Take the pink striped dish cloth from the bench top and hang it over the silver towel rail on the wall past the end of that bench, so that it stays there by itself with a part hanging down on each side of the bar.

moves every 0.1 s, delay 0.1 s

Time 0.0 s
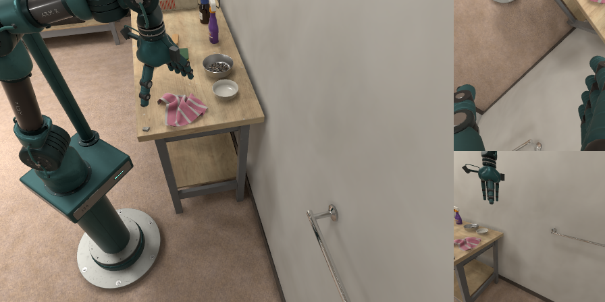C552 R456632411500600500555500583126t500424645i535574647m512574647r488574647l465574647

hold
R499504504500503500500t500503500i500496500m500496500r500496500l500496500
R498511511500507500500t500507500i500493500m500493500r500493500l500493500
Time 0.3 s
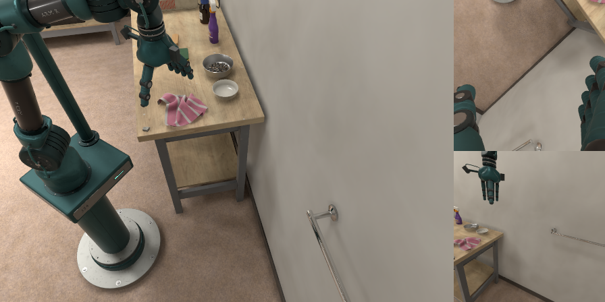C552 R456633411500600500556500583126t500424645i535574647m512574647r488574647l465574647

R497519518500512500500t500510500i500490500m500490500r500490500l500490500
R496525523500516500500t500510499i500490499m500490499r500490499l500490499
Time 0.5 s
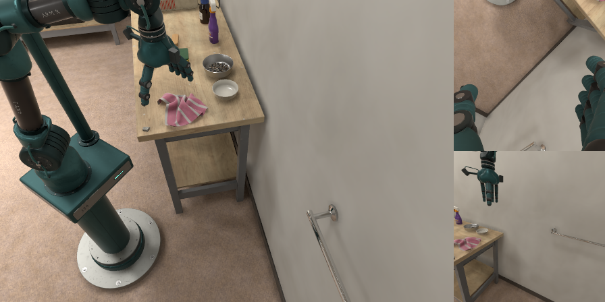C552 R455636414500600500561500579121t500429645i535568647m512568647r488568647l465568647

R495528526500518500500t500509499i500490499m500490499r500490499l500490499
R494529528500518500500t500508500i500490500m500490500r500490500l500490500
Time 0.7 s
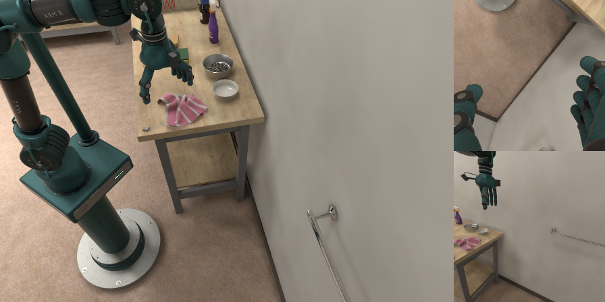C552 R455642419500600500571500571108t500435645i535561647m512561647r488561647l465561647

R494529528500518500500t500507499i500489500m500489500r500489500l500489500
R494529528500519500500t500507499i500489500m500489500r500489500l500489500
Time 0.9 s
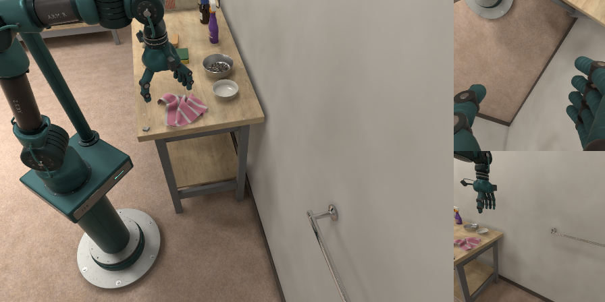C552 R454648425500600500580501561099t500438645i535556646m512556646r488556646l465556646

R494529529501519499500t500507499i500488500m500488500r500488500l500488500
R495529529501519499500t500508500i500488500m500488500r500488500l500488500
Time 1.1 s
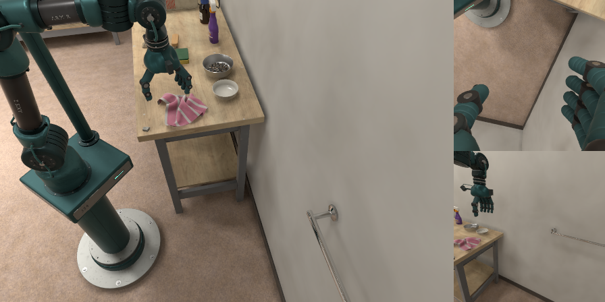C552 R453654431499600499587501548088t500442645i535549646m512549646r488549646l465549646

R495529528501519500500t500509500i500489500m500489500r500489500l500489500
R495530528500519500500t500510500i500495500m500495500r500495500l500495500
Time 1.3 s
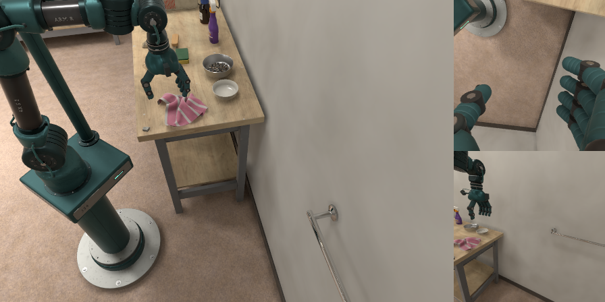C552 R452661438500600500593500536078t500445645i535542647m512542647r488542647l465542647

R494529528500519500500t500511500i500496500m500496500r500496500l500496500
R494529528501519500500t500512500
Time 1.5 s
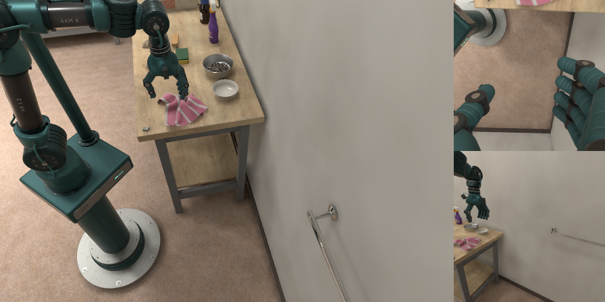C552 R451667444500600499598500522070t500450645i535538646m512538646r488538646l465538646

R494530528501519500500t500502500i500499500m500499500r500499500l500499500
R494530528501519500500t500507500i500495500m500495500r500495500l500495500
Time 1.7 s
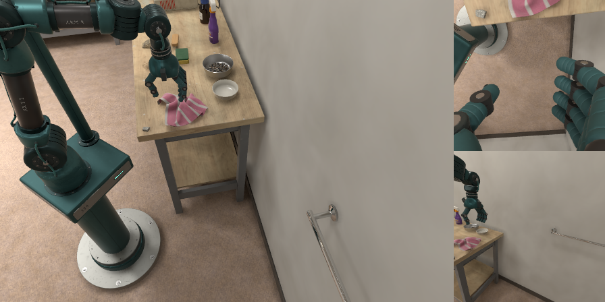C552 R450673450500600500600500508063t500455645i535537647m512537647r488537647l465537647

R495530528500519500500t500501500i500499500m500499500r500499500l500499500
R495529527500519500500t500504500
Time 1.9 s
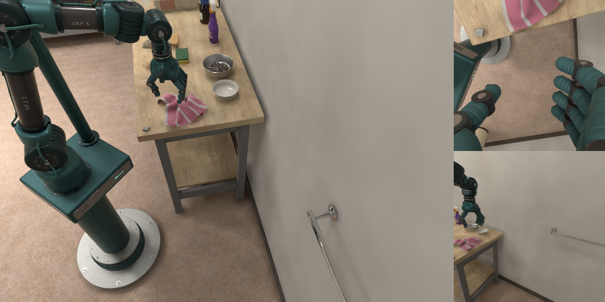C552 R449680456500600500600500494060t500457645i535535647m512535647r488535647l465535647

R495530527501519499500t500501500
R494531526501519499500t500511499i500496500m500496500r500496500l500496500
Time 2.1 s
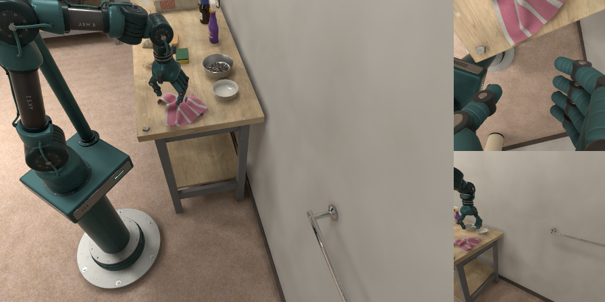C552 R448686462500600499598500480059t500458645i535535647m512535647r488535647l465535647

R495530526500518500500t500501500i500501500m500501500r500501500l500501500
R495530526500518500500t500502500i500501500m500501500r500501500l500501500
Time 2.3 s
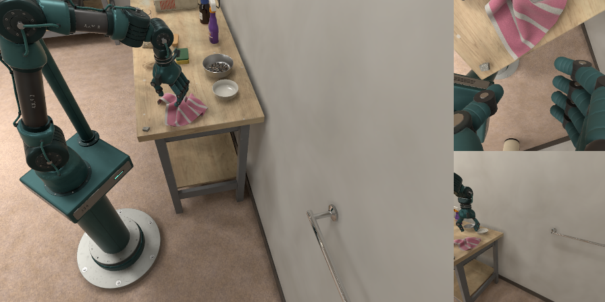C552 R447693467500600500594500466055t500461645i535534647m512534647r488534647l465534647

R496527523501516500500t500500499
R496522518501513500500t500501500
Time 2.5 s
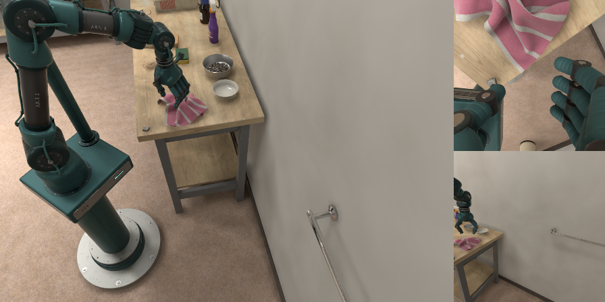C552 R446699473500600499589500454055t500461645i535535647m512535647r488535647l465535647

R498514511500509500500
R499506505
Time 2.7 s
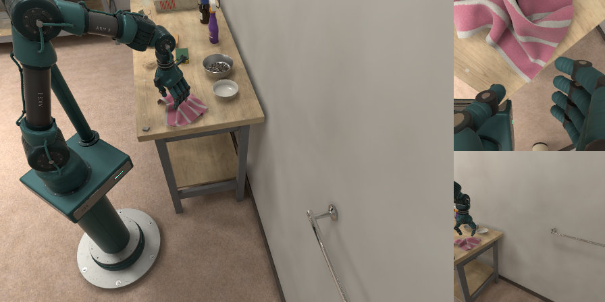C552 R445703476499600500585500447055t500462644i535536647m512536647r488536647l465536647

hold
hold
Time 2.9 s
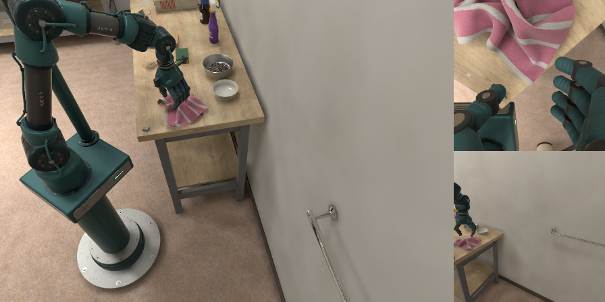C552 R445704477500600500584500445055t500462644i535536647m512536647r488536647l465536647

R500501499
R500509499501499500500
R499519499501498500500
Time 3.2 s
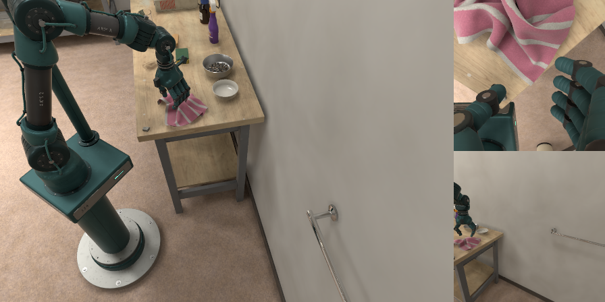C552 R445704477500600500584500445055t500462644i535536647m512536647r488536647l465536647

R498529498500497500500
R498534498500497499500
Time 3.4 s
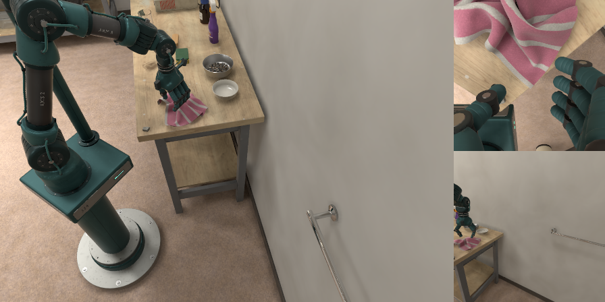C552 R445708477500600500584501446055t500462644i535536647m512536647r488536647l465536647

R499538498500496499500
R500538499500496500500
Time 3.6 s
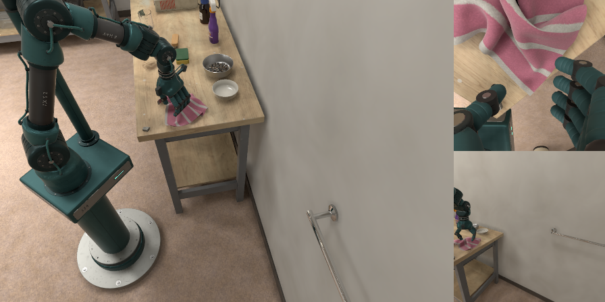C552 R444715476500600500586500448055t500462644i535536647m512536647r488536647l465536647

R500534500
R499528500
